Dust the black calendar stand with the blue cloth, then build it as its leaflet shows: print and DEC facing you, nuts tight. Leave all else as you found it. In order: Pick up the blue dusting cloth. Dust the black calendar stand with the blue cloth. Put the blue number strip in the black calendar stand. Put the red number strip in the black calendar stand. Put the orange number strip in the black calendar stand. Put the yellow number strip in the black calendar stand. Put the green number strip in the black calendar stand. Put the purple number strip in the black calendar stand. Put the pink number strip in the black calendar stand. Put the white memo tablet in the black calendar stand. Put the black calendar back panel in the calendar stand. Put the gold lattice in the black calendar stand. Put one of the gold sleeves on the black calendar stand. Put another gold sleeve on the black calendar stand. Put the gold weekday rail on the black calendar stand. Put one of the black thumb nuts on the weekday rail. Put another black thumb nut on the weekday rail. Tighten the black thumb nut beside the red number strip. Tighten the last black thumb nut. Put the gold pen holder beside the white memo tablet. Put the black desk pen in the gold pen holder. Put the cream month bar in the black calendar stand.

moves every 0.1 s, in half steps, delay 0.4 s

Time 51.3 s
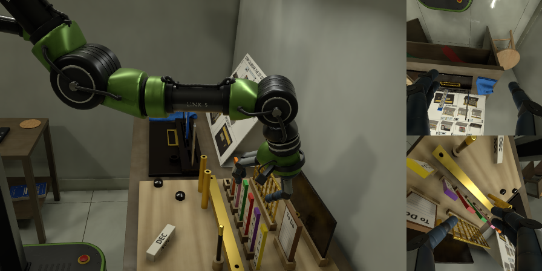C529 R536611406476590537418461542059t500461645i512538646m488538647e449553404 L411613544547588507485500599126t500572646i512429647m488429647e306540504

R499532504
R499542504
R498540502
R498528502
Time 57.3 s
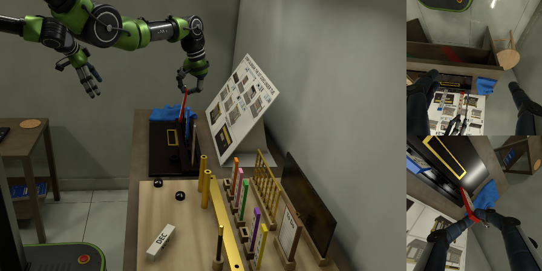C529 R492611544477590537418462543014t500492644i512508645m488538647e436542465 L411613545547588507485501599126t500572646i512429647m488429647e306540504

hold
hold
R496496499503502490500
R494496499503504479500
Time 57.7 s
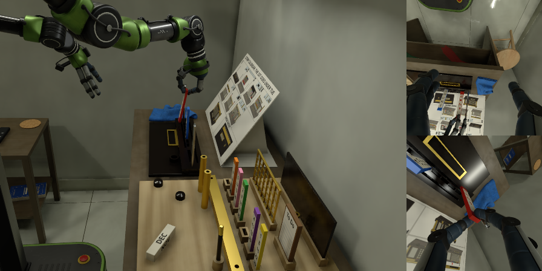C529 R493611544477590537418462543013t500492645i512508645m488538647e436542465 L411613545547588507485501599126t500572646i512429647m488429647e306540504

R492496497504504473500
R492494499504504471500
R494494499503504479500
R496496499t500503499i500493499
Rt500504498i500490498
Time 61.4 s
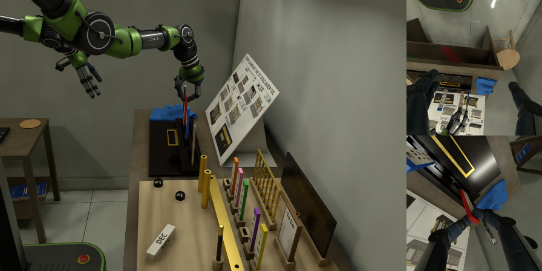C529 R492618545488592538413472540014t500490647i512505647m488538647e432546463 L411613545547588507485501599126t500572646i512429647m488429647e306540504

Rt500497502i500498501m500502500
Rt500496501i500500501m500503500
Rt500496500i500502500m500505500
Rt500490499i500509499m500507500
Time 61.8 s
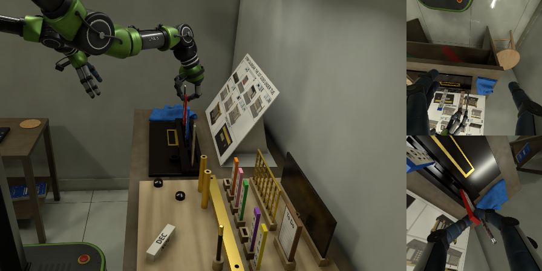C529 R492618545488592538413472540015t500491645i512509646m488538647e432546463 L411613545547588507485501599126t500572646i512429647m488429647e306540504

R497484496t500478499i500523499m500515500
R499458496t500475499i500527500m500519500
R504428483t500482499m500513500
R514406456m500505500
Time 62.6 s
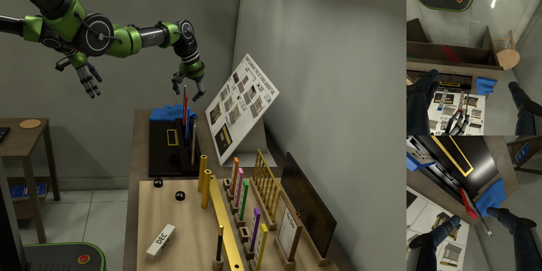C529 R492613545488592538413472540065t500464646i512533647m488558647e431547462 L411613545547588507485501599126t500572646i512429647m488429647e306540504

R558488336499500504500m500493500
R560498336497500505500m500493500
R559504334497500508500m500493500
R562508336500500512500m500493500
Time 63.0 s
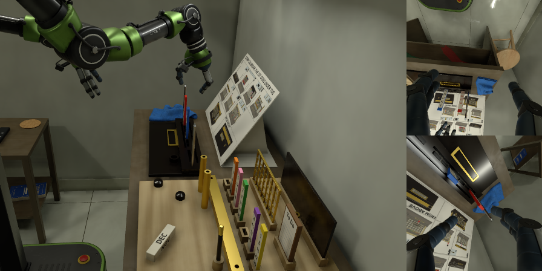C529 R498600530488592537413472541067t500461645i512537647m488554647e431554453 L411613545547588507485501599126t500572646i512429647m488429647e306540504

R562514336500502514500m500492500
R562518336502502512500
R562524336501502510500
R560526336501500506500
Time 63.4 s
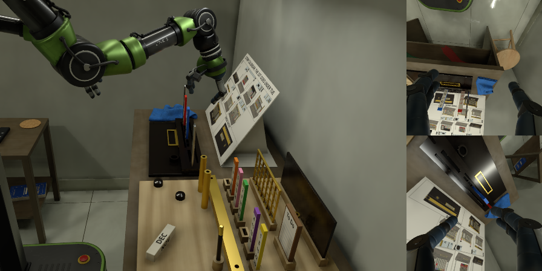C529 R509599501484592536414469541063t500461645i512537647m488545647e433559438 L411613545547588507485501599126t500572646i512429647m488429647e306540504

R560526338499500504500
R558528340498500502500
R554530355
R544534381
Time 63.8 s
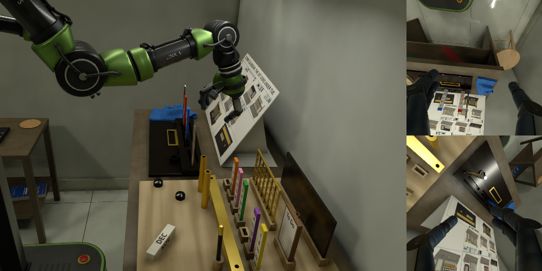C529 R517602479479590537417463541060t500461645i512537647m488539647e436559431 L411613545547588507485501599126t500572646i512429647m488429647e306540504

R531532417
R515522451
hold
hold
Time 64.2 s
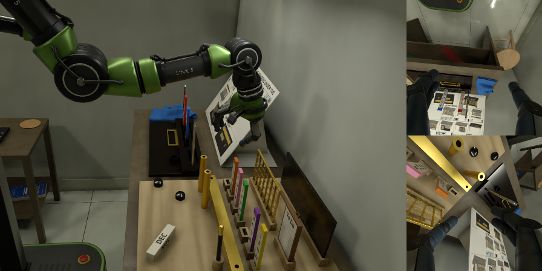C529 R528607451476590537418461541059t500461645i512537647m488538647e443557420 L411613544547588507485501599126t500572646i512429647m488429647e306540504

hold
hold
hold
hold
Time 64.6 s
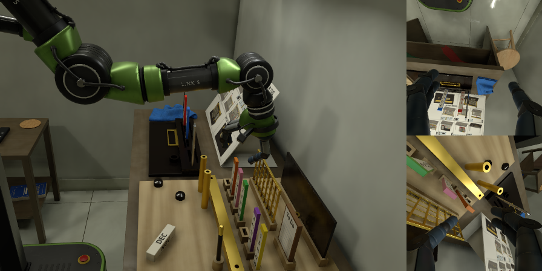C529 R531611443476590537418461541059t500461645i512537647m488538647e444557418 L411613544547588507485500599126t500572646i512429647m488429647e306540504

R498500502
hold
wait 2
R498498500
hold
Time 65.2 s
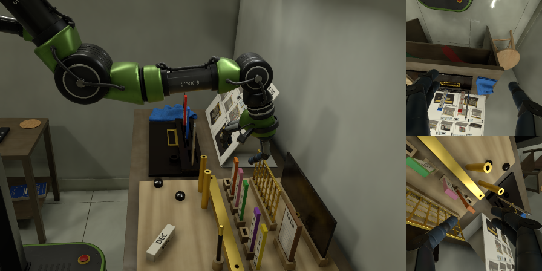C529 R531611443477590537417462541059t500461645i512537647m488538647e444557418 L411613544547588507485500599126t500572646i512429647m488429647e306540504

hold
R496514501500500502500
R496530503
R496540503500502502500
R496540501
R498528500
R496516499500500500500
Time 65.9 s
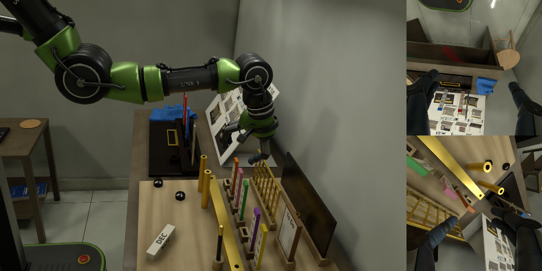C529 R531611443477590537417462541059t500461645i512537647m488538647e444557418 L411613544547588507485500599126t500572646i512429647m488429647e306540504

hold
hold
hold
hold
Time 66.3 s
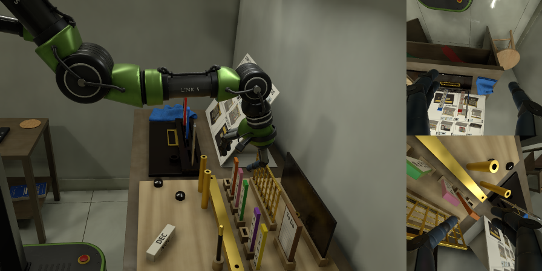C529 R531617444476590537418461542059t500461645i512537647m488538647e444557418 L411613544547588507485500599126t500572646i512429647m488429647e306540504

Rt500519500i500484500
Rt500519502i500485501
Rt500519501i500485501
Rt500519499i500485499
Rt500516498i500484498
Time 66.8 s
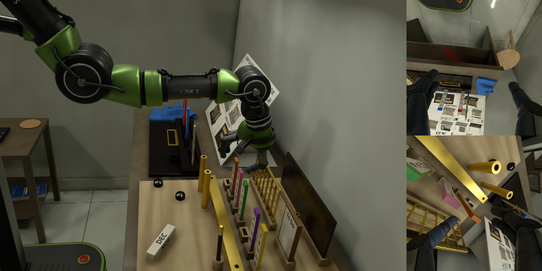C529 R531618444476590537418461542059t500461645i512537647m488538647e444557418 L411613544547588507485500599126t500572646i512429647m488429647e306540504

Rt500511498i500484497
hold
Rt500503499i500488497
Rt500505497i500485494
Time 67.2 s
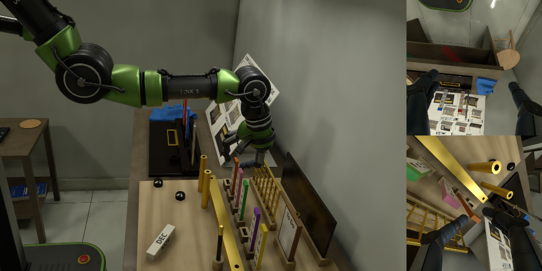C529 R531618444476590537418461542029t500483646i512521648m488538647e444557418 L411613544547588507485500599126t500572646i512429647m488429647e306540504

Rt500507496
Rt500510495
Rt500512494
Rt500514494
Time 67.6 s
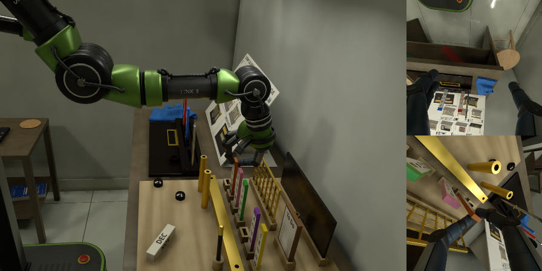C529 R531618444476590537418461542015t500492645i512509647m488538647e444557418 L411613544547588507485500599126t500572646i512429647m488429647e306540504

hold
R498494500
R500472500
R499450506
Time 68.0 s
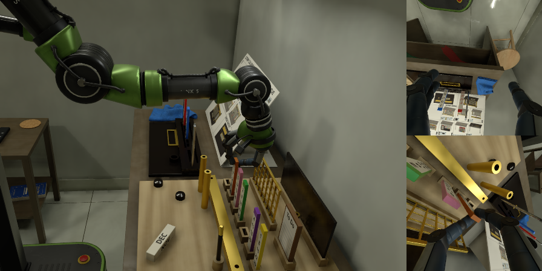C529 R531618444476590537418461542014t500492644i512508646m488538647e444557418 L411613544547588507485500599126t500572646i512429647m488429647e306540504

R491438534
R481438569
R471448609
R467456636
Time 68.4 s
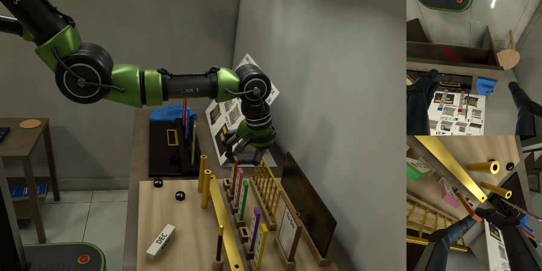C529 R531616444476590537418461542013t500494644i512510647m488538647e444557418 L411613544547588507485500599126t500572646i512429647m488429647e306540504

R463466653
R460470659
R458476659
R454480660
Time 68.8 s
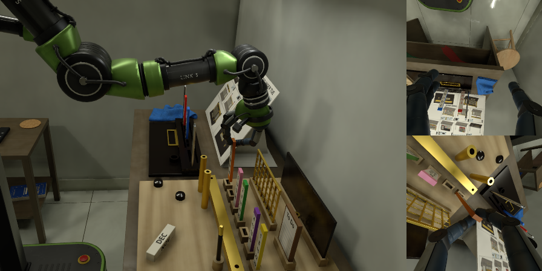C529 R528608454476590537418461542013t500494644i512510647m488538647e443557422 L411613544547588507485500599126t500572646i512429647m488429647e306540504

R447486657500502498500
R441492656
R430502651
R424508648
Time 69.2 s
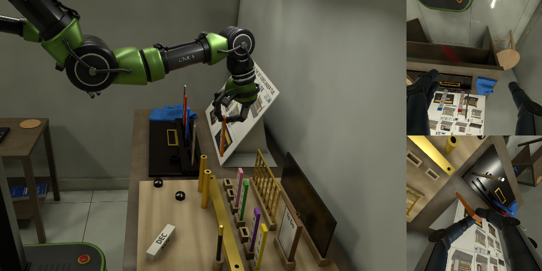C529 R522603479476590537418461542013t500494644i512510647m488538647e442556431 L411613545547588507485500599126t500572646i512429647m488429647e306540504

R417512645502500500500
R415514641
R414518635
R419520629
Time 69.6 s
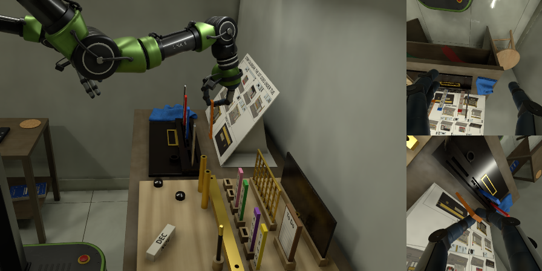C529 R513602504477590537418462543013t500494644i512510647m488538647e440553442 L411613545547588507485500599126t500572646i512429647m488429647e306540504

R435530600
R455534567
R474530534
hold
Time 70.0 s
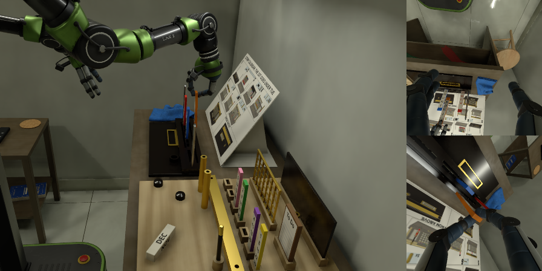C529 R499606529477590537418462543012t500495644i512510647m488538647e436550455 L411613545547588507485501599126t500572646i512429647m488429647e306540504

hold
R498500498
hold
hold
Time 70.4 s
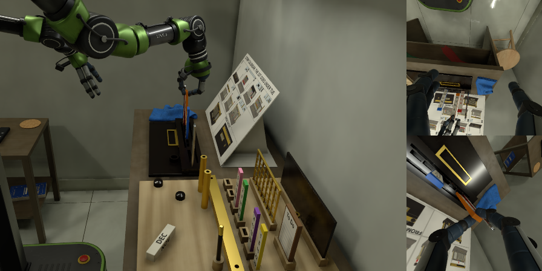C529 R494610538477590537418462543012t500495644i512510647m488538647e435547459 L411613545547588507485501599126t500572646i512429647m488429647e306540504

R500500498500502502500
R500502498499502504500
R502504498499502506500
R502506498499502506500
R502506498499502506500
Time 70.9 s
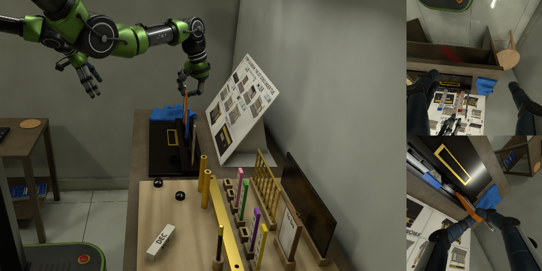C529 R493611538477590537418461543012t500495644i512510647m488538647e435547460 L411613545547588507485501599126t500572646i512429647m488429647e306540504

R500506498
R498506498
R497506496
R498504498
